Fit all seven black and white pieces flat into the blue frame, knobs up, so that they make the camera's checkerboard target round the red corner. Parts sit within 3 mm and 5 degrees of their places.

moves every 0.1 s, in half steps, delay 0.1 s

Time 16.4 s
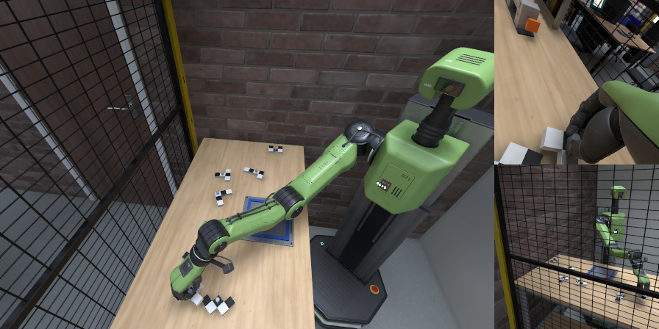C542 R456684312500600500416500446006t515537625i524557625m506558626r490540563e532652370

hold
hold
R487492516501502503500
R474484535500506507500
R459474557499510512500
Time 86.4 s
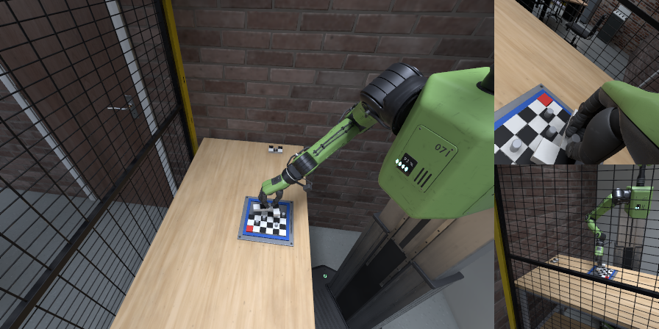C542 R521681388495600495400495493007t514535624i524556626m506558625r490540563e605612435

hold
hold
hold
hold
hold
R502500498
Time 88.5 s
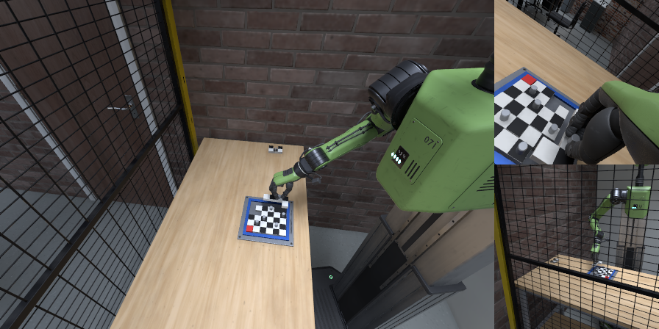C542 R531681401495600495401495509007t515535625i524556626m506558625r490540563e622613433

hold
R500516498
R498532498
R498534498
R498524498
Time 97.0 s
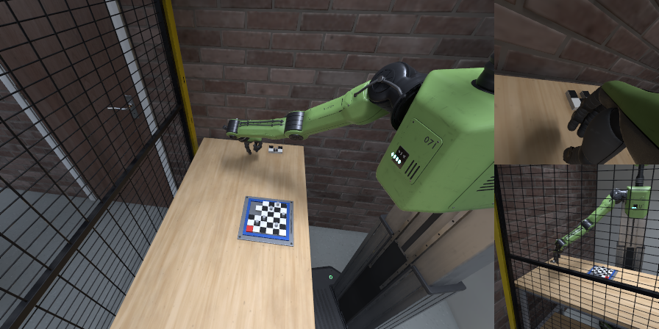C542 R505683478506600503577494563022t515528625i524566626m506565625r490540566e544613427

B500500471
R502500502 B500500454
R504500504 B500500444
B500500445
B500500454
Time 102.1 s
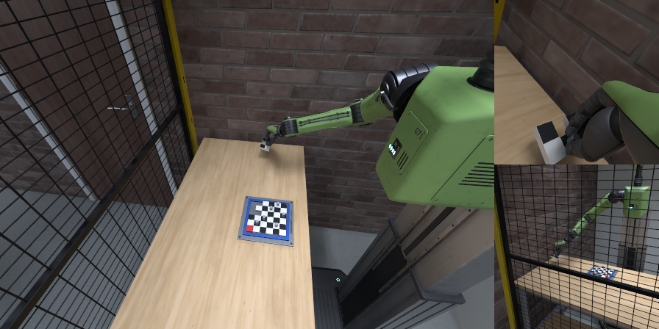C542 R526677486486598515463481591005t515537625i524556626m506559626r490540563e612609448

R496486478504462501500
R496486478504464499500
R495486475504464499500
R494488473502464500500
R494486473502464500500
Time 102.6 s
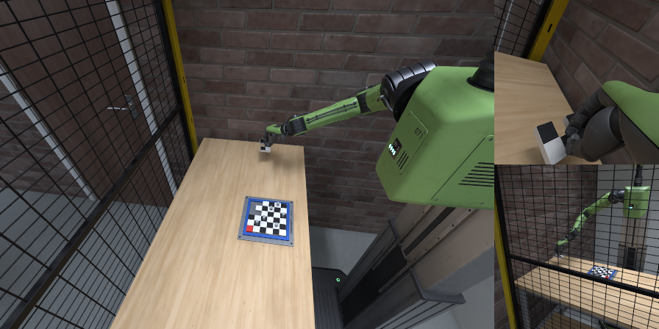C542 R524673480481597513434478572005t515537625i524556626m506559626r490540563e616599454

R494484473502464498500
R495484475502466498500
R494488479502472498500
R495492485502480498500
R498496492500490500500
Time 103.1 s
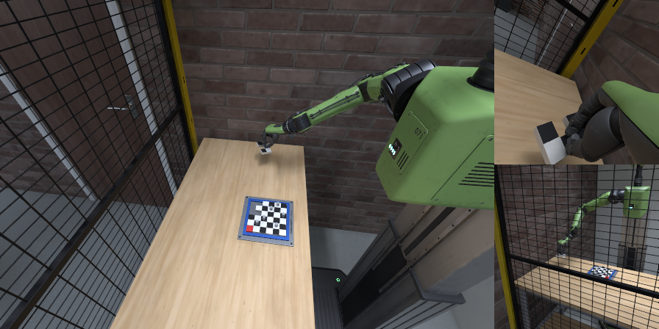C542 R523670474480598509417478551005t515537625i524556626m506559626r490540563e616590458

hold
hold
R499496494500494500500
R498492488502486498500
R496488478502476498500
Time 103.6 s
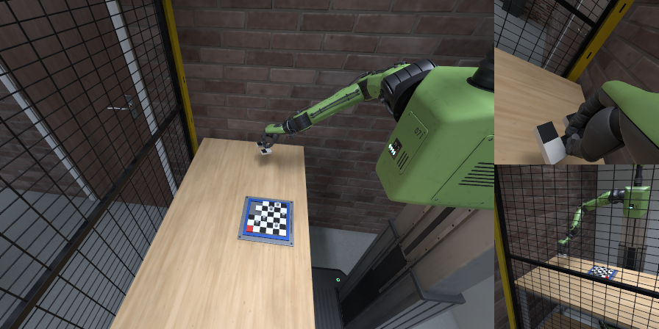C542 R522669472480598508414478546005t515537625i524556626m506559626r490540563e615587460

R493484473502468498500
R490480471502462498500
R490480469501462496500
R490480469501462496500
R492480469501462496500
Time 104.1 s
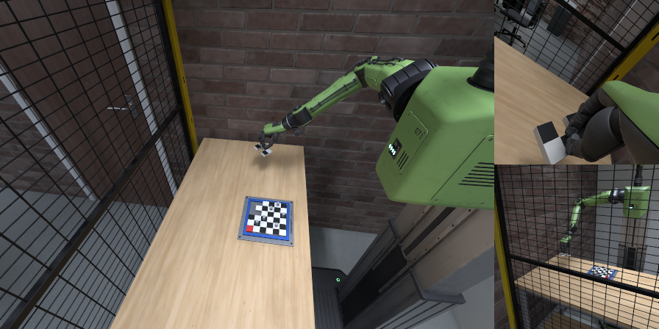C542 R520664465481598503403481515005t515537625i524556626m506559626r490540563e610576464

R492480469501462496500
R491480467501462496500
R489478467501462496500
R490476469502462498500
R492478469501462496500
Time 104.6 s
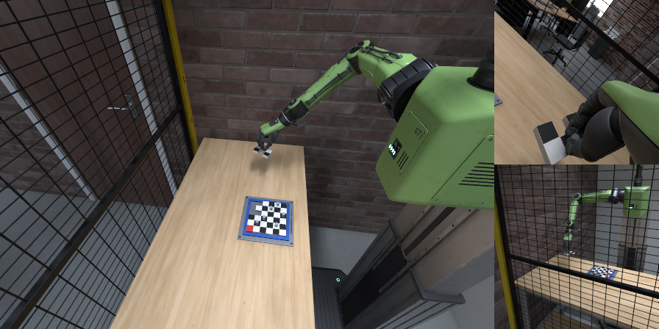C542 R518659456484599499403484479005t515537625i524556626m506559626r490540563e600564467

R493476467501462496500
R491476467501462496500
R492474469499464496500
R494474469500464498500
R496474468500462498500
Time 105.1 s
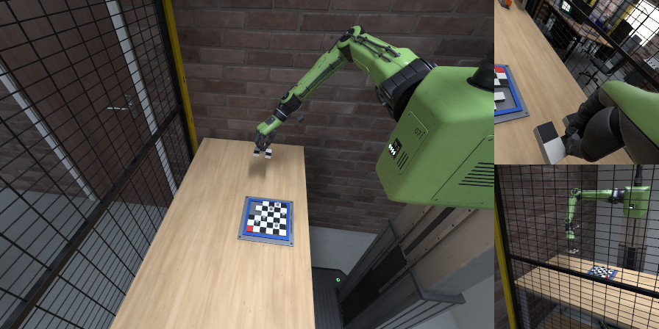C542 R516653447489599495416488447005t515537625i524556626m506559626r490540563e589554467

R496472468499462496500
R496472470501462496500
R496472468501462496500
R498470468500462498500
R498468470500462498500
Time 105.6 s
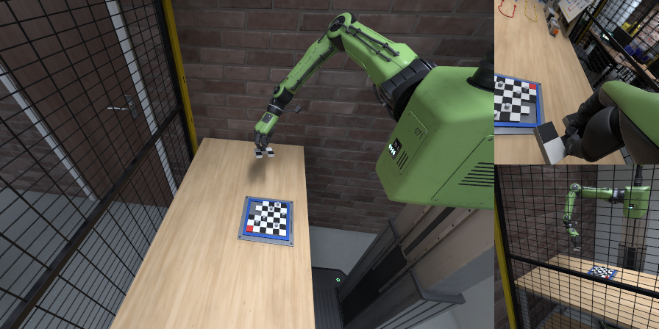C542 R515645439494600492440490421005t515537625i524556626m506559626r490540563e576544464

R500468469499462496500
R500466469499462496500
R500466469499462496500
R500466471500464498500
R502466471500462498500
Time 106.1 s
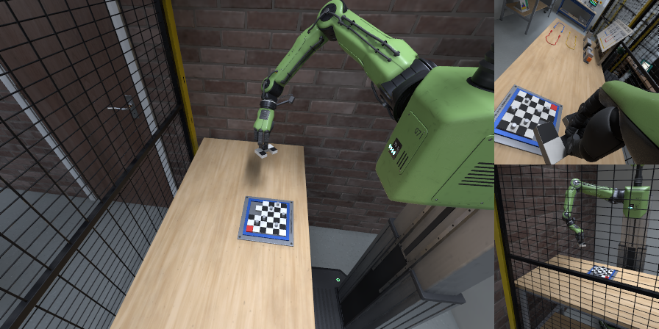C542 R515635430500600491474491404005t515537625i524556626m506559626r490540563e565535459

R504466471499462496500
R504464471499462496500
R504464471499464496500
R503464473499464496500
R505464475497464496500
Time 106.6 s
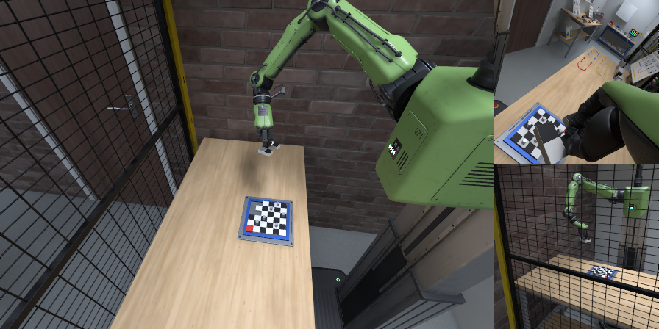C542 R516627423506599492505491401005t515537625i524556626m506559626r490540563e554526450

R505466475497464495500
R506472478499472494500
R503480485499480496500
R503488493
hold
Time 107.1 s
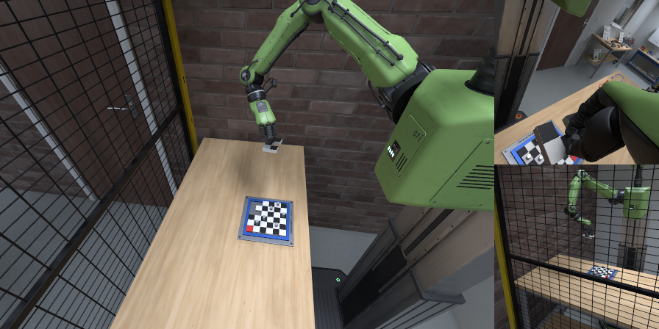C542 R517621418511599492527489404005t515537625i524556626m506559626r490540563e548521442

hold
R502500502
hold
hold
hold
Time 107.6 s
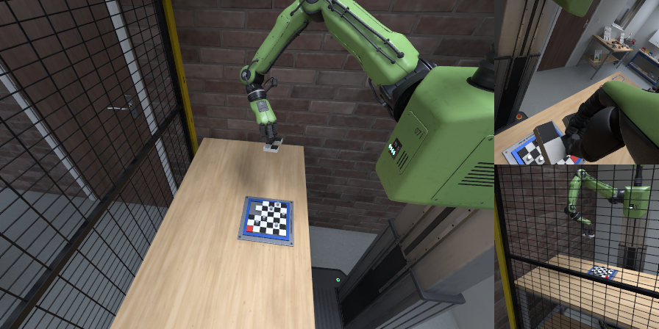C542 R518621418511599492527489404005t515537625i524556626m506559626r490540563e547521443

hold
B500500505
B500500519
B500500538
B500500551
R495500495502498500500 B500500555
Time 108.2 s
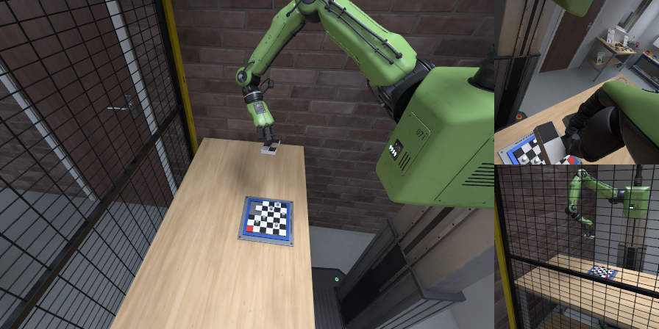C542 R512621412512599493534489407005t515537625i524556626m506559626r490540563e538521436

B500500549
R502498500500500500500 B500500533
B500500513
hold
R502500504
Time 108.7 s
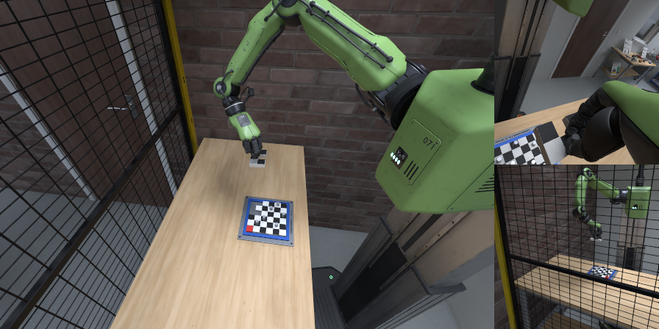C542 R504621398513599495546489412005t515537625i524556626m506559626r490540563e528521428

hold
hold
hold
hold
hold
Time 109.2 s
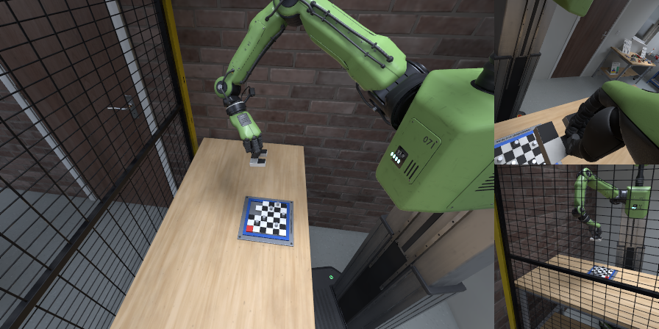C542 R504621399513599495545490412005t515537625i524556626m506559626r490540563e528521428

hold
R500506500
R500514498e500514500
R500524498e502526500
R500532500e502536500
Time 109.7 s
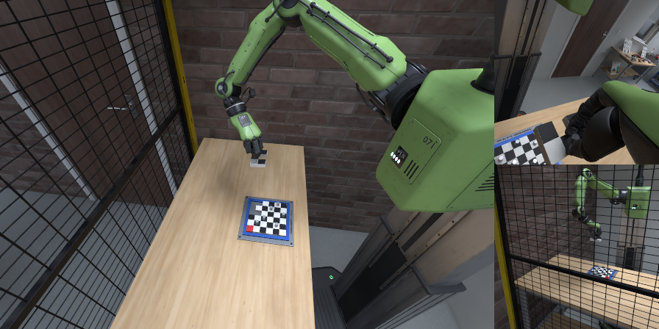C542 R504623399513599495545490412005t515537625i524556626m506559626r490540563e528524428

R500540500e500540500
R500550500e498546500
R500554498e496548498
R498550498e498546500
R498548498e498546500
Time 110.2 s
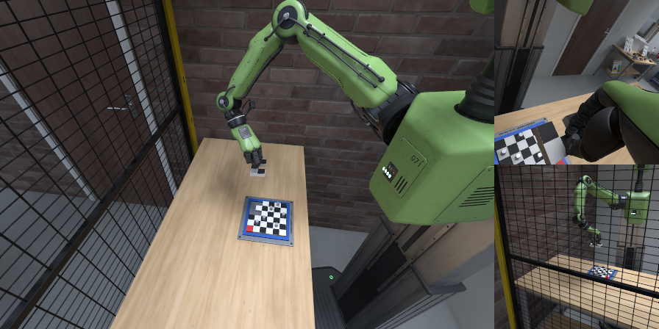C542 R504636399512599495546490412005t515537625i524556626m506559626r490540563e528536428

R498544500e500544500
R500544498e500544500
R500544498e500544500
R498548498e500546500
R498548500e500546500
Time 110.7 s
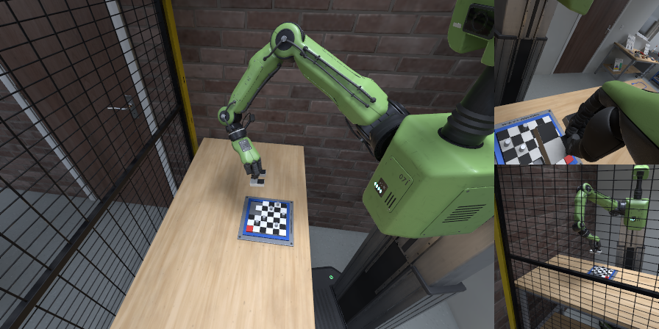C542 R504648399512599495546490412005t515537625i524556626m506559626r490540563e528549428

R498546498e500546500
R500544498e500544500
R500544498e500544500
R500546498e500544500
R498546498e500546500
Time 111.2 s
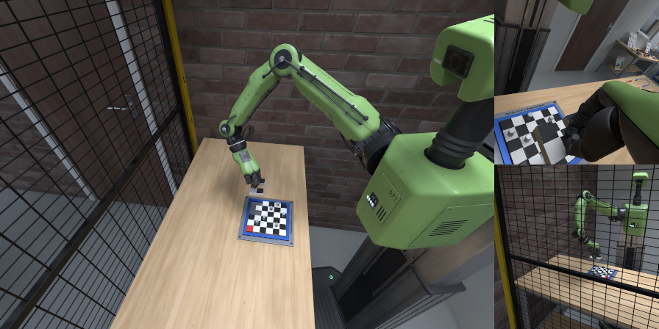C542 R504661399512599495546490412005t515537625i524556626m506559626r490540563e528561428

R498546500e500544500
R498544500e500544500
R500546498e500544500
R500544498e500544500
R498542498e500542500
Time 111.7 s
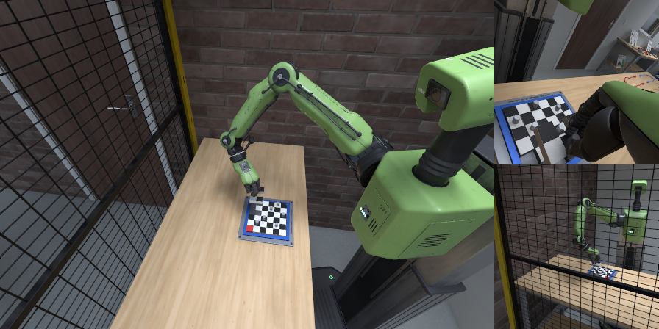C542 R504673399512599495546490412005t515537625i524556626m506559626r490540563e528574428

R498536500e502540500
R500528498e504534500
R500516498e502520500
R500506500
hold
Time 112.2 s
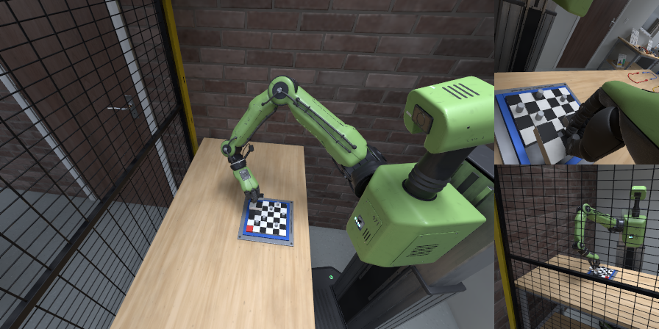C542 R504680399513599495545489412005t515537625i524556626m506559626r490540563e528581428

hold
hold
R500520500498498508500
R500536498498496516500
R502536498500498512500
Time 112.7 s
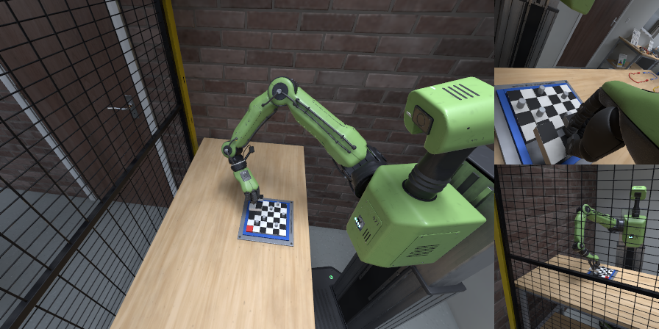C542 R503684399507600494547491412005t515537625i524556626m506559626r490540563e528582429

R502526500502498506500
R500514500502500504500
hold
hold
hold
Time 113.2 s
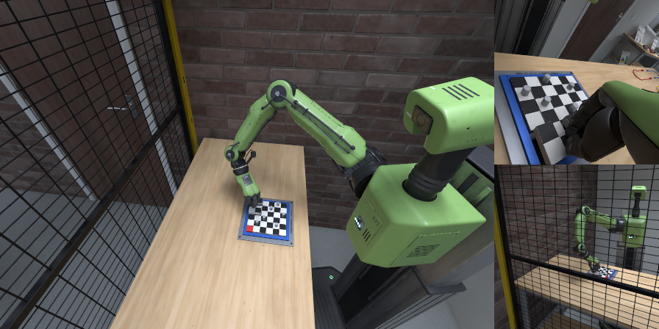C542 R503688399504600495548494412005t515537625i524556626m506559626r490540563e527584429

hold
R502498500498498500500
R502504498
R502510498502500502500
R502514498504500504500
R502514500
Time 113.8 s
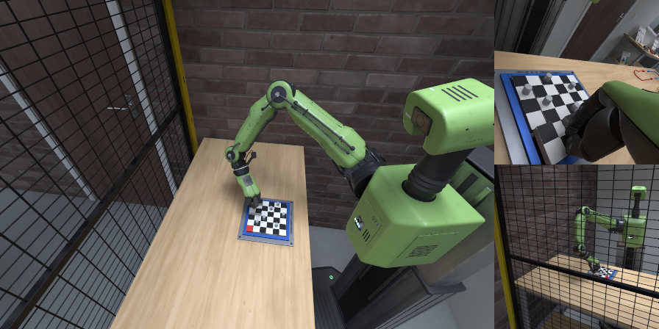C542 R504690399502600495548495413005t515537625i524556626m506559626r490540563e527584429

R502514500502500502500
R502510498
R502508498t500505498m500498499
R500504498500500502500
hold
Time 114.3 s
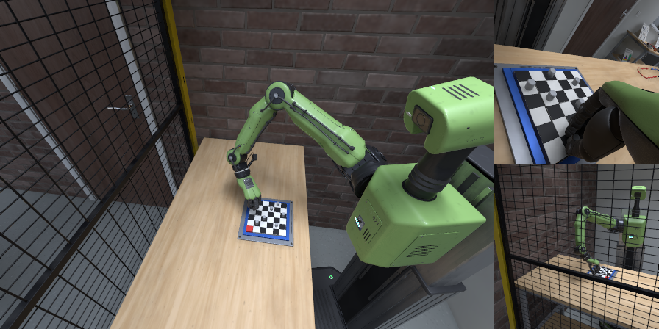C542 R504692399501600496549496413005t515537625i524556626m506558626r490540563e526585429

hold
Rt500504499i500498499m500498499
Rt500501500i500499500m500499500
Rt500499500i500501500m500501500
R500500500t500498500i499502500m500502500
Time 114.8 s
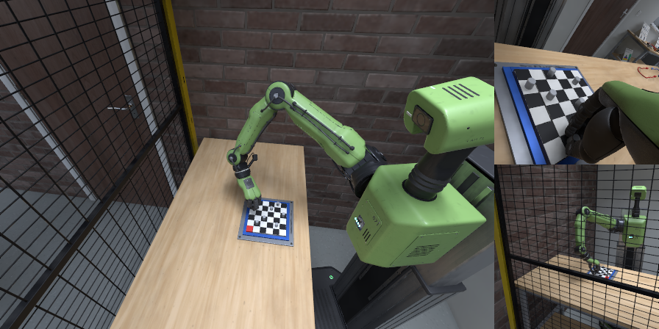C542 R504692399500600496549497413007t515536625i524557626m506559626r490540563e526585429

Rt500497500i500504500m500504500
Rt500496500i500505500m500505500
Ri500505500m500503500r500500501
Ri500502499m500499499r500500502
Rr500500502
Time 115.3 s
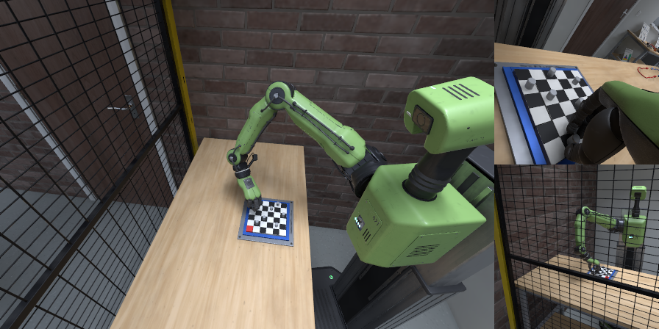C542 R504692399500600496549496413016t514532625i524562626m506563625r490540564e526585429

Rr500500502
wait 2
R500484500498500496500
R496464500494500494500
R484444500496500496500
R474432500500500498500t501496499i500503500m500504500
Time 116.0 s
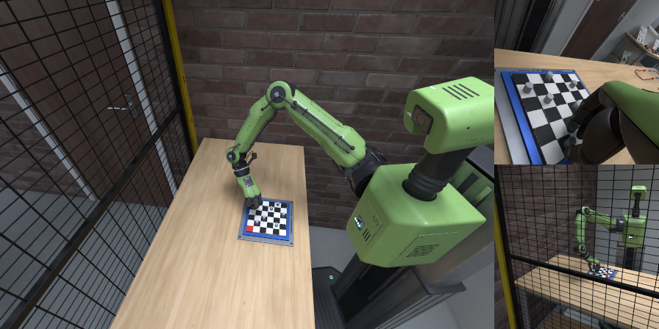C542 R503687399503600494548493413016t514531625i524562625m506562625r490540566e528582430

R468424500502500500500t501488499i500512500m500512500
R468420500t500488499i500512500m500513500
R474418502502500500500t500491500e520462490
R480422506
R488438506500500500500
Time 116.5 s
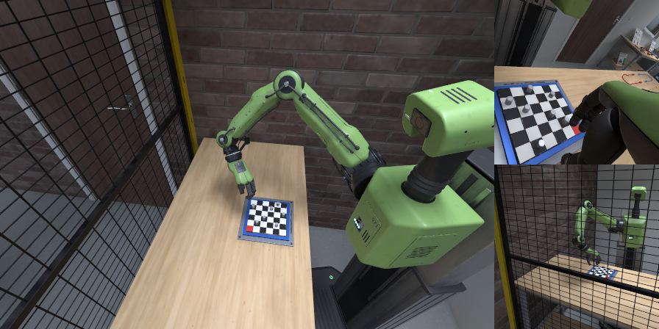C542 R495666399503600495548494413041t515519624i524574625m507575625r490540566e533572426

R494458504498500500500
R496478504
R498494502
hold
hold
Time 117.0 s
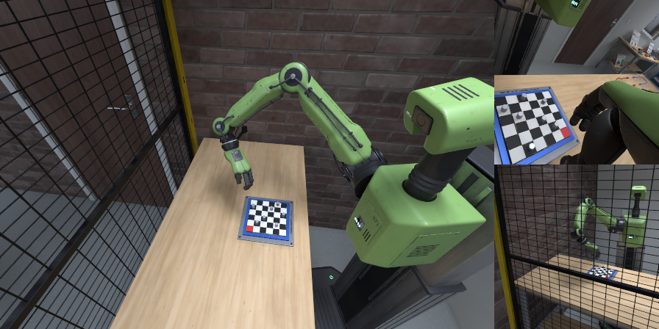C542 R494658400503600495548494413042t515518624i524575625m507576625r490540566e535570427

hold
hold
hold
hold
hold
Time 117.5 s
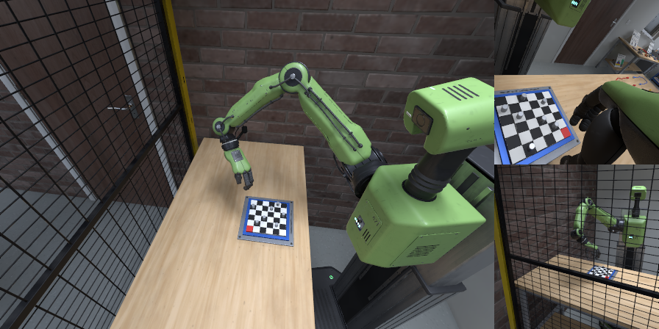C542 R494659400503600495548494413042t515518624i524575625m507576625r490540566e535570427

hold
hold
hold
hold
hold
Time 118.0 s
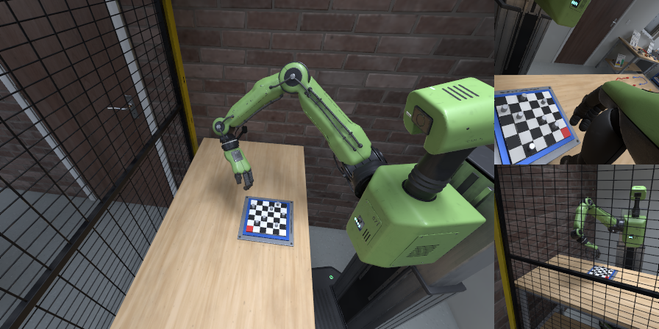C542 R494659400503600495548494413042t515518624i524575625m507576625r490540566e535570427

done
